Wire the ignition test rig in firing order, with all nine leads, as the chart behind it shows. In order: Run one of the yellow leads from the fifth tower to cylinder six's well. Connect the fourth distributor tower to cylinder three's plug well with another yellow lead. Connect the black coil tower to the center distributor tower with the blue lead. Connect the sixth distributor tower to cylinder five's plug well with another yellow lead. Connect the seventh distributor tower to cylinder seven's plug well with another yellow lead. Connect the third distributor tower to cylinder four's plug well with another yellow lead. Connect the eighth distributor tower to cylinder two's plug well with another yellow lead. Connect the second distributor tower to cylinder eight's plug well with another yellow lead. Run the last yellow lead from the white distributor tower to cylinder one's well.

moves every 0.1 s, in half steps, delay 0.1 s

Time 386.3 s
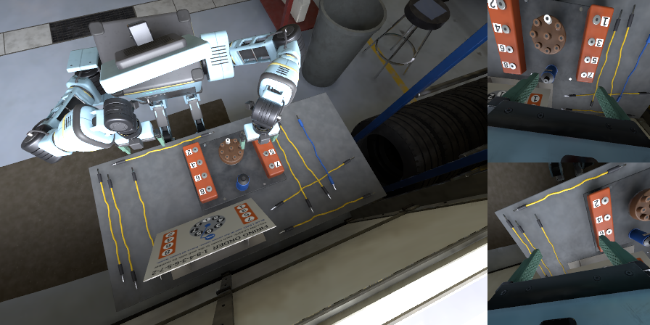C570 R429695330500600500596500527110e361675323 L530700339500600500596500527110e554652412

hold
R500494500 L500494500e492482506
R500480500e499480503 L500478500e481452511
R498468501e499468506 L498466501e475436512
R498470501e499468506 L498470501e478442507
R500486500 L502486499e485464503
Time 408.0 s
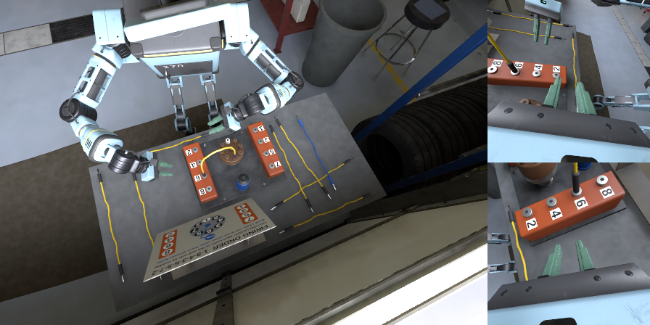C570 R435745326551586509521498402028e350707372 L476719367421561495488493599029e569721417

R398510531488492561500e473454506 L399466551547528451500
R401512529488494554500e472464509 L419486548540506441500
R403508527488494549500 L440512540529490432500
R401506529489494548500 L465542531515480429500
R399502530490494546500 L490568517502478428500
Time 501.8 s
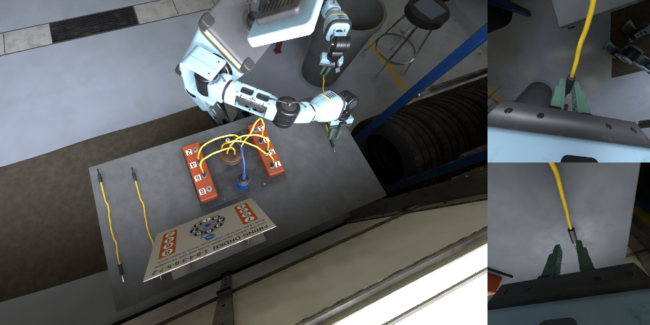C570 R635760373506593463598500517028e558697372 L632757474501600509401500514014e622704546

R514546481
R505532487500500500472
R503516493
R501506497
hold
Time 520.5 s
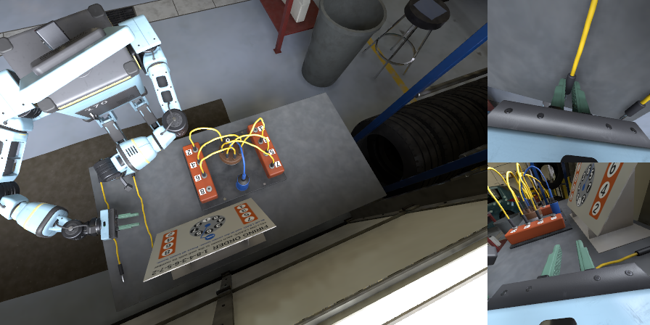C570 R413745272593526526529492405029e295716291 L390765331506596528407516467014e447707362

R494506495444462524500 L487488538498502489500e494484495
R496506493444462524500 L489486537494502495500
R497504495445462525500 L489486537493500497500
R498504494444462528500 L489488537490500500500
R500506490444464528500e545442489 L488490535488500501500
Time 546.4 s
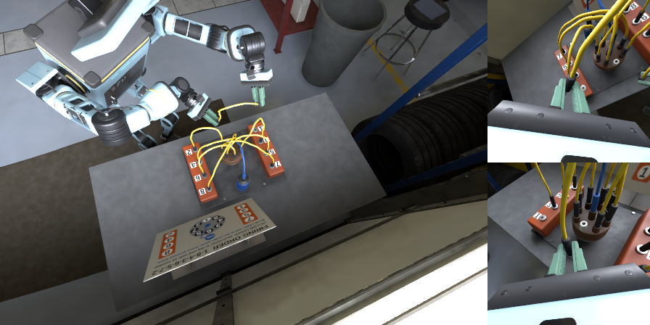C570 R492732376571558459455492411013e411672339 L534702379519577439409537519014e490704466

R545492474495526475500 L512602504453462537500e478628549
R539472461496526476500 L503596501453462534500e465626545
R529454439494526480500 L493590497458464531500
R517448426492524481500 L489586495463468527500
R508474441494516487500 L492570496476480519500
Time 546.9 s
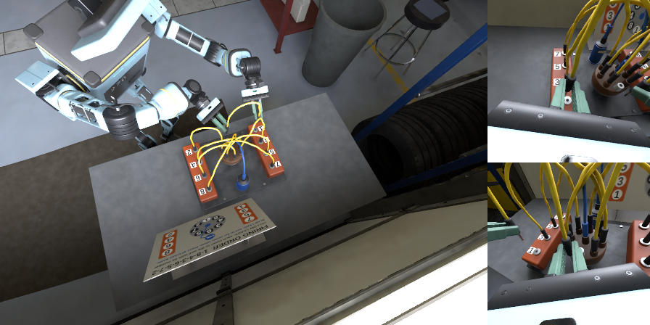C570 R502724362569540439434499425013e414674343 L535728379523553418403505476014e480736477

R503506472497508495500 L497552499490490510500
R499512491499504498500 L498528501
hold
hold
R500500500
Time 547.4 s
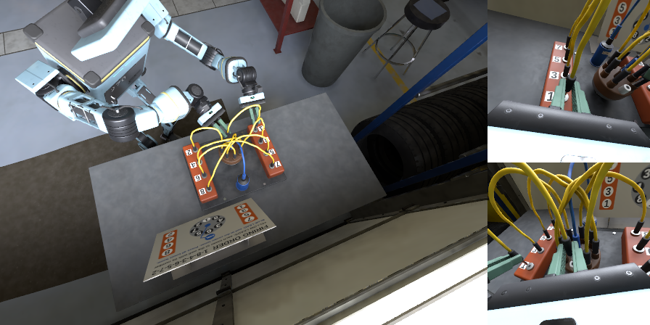C570 R502724358567537436431500428013e414675343 L534735379525550417404500471014e477741478

hold
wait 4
R501510502499500498500 L503510501499500498500
R499520503 L503520501
R499524503499500498500 L501526502
R499524503 L500524500
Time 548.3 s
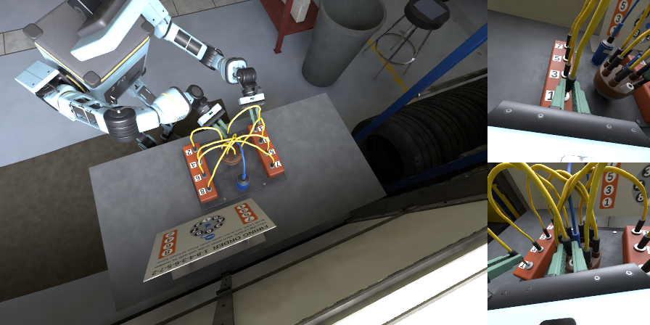C570 R502727359568536436431500427013e415678343 L535738379525550417404501472014e476742479

R501532502501500502500 L500534500501502502500
R500544500502500503500 L503546501504500502500
R498552501503500505500e504524502 L502554499508500502500
R498556501504500507500e506524505 L500564500
R498548501506500508500e505520504 L500558500509500503500
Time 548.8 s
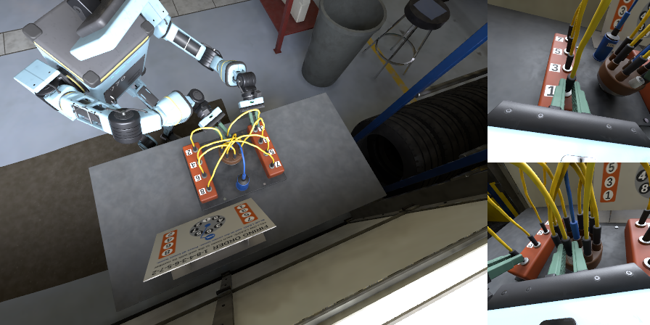C570 R502735359568536436431501428014e416683345 L534746379524550417404501472014e474745480

Re502514499
R498532501 L502538499511500505500
R500522500504500507500 L502528499508500504500
R500510500503500505500 L502512499504500502500
R498496501501500504500 L502496499501500502500
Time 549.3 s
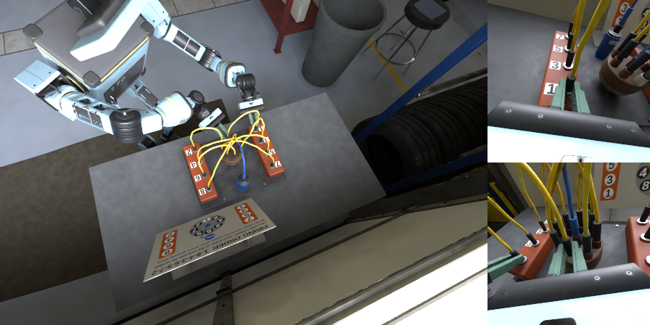C570 R502735359568535436431501428013e416683344 L534746379525549417404501472014e474746480

R498494501 L502494499
R498494501500500500500 L502492499500500500500
hold
hold
R498494501500500500500
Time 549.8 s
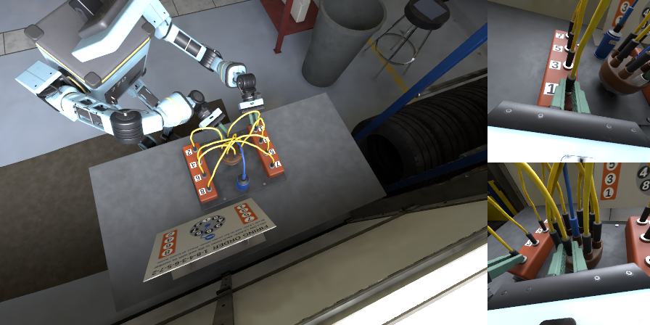C570 R502735359568536436431500428013e416682344 L535746379524550417404500472014e475745480

R498494501500500500514 L502492499499500498515
R498494501500500500509
hold
hold
R497500502 L498500504
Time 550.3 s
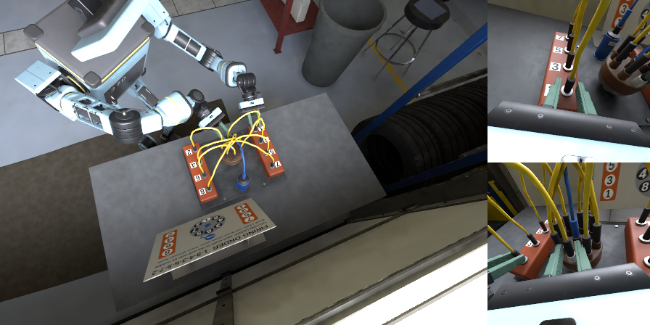C570 R502734359568536436431500428022e416682344 L535745379525550417404501472029e475745480

R479488522 L490482528
R462472543e499474506 L481460554e496504544
R454466553507498503500e496468505 L466442574e496502558
R458466552513496505500 L454432582503502501500
R463468545516494506500 L449428581
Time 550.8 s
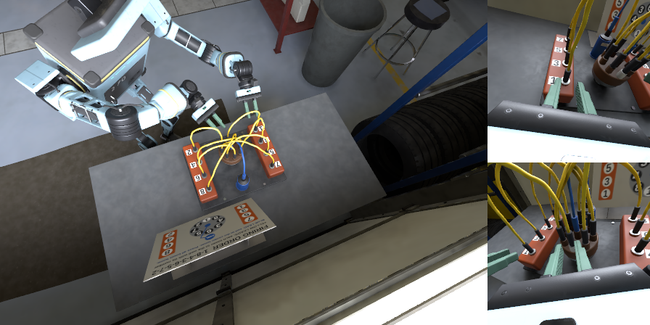C570 R493727370568541439432503426022e415676344 L528733394525550417404501472029e474745492

R470470537516492506500 L451430574504502499500
R477476530513492505500 L460444559504500499500
R483484521509494503500 L473462538
R491492511 L486482519
hold
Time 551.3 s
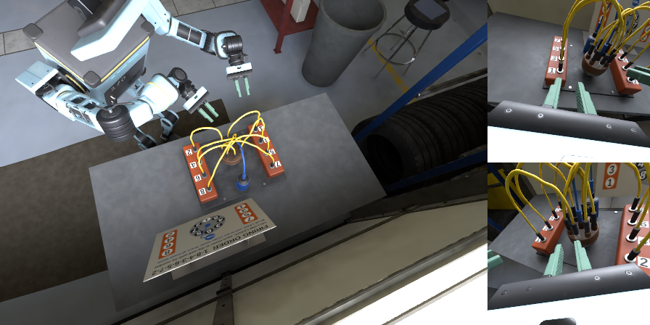C570 R487721377570549448437508423022e412672341 L519720407525552418404502472029e475741503

hold
R500500500
L500498500
hold
hold
hold
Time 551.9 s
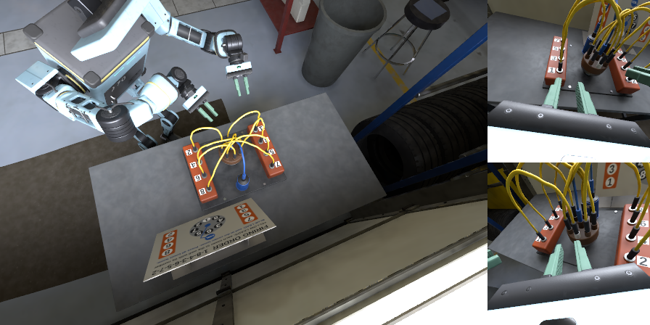C570 R487721377570549448437508423022e412672341 L519720407525552418404502472029e476741503

L500502500502500499500
hold
hold
hold
hold
hold
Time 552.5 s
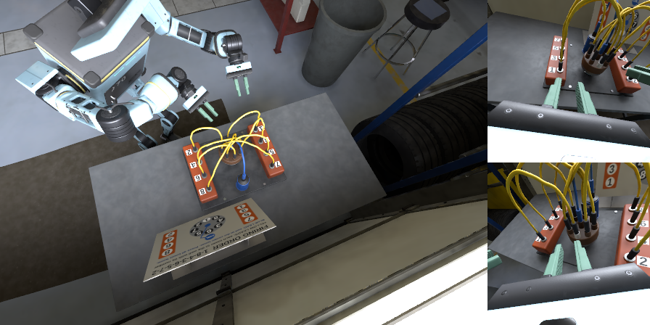C570 R487721377570549448437508423022e412672341 L519720407525552419404502472029e476741503

hold
hold
hold
hold
hold
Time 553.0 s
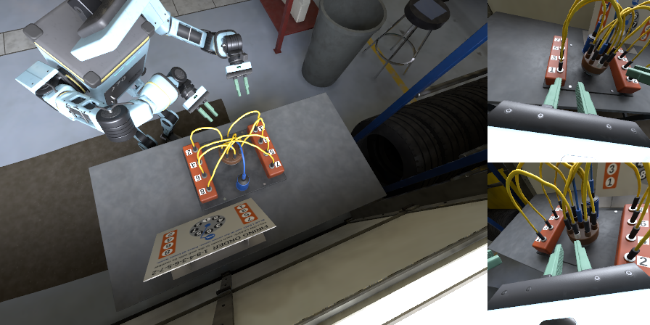C570 R487721377570549448437508423022e412672341 L519720407525552419404502472029e476741503

done
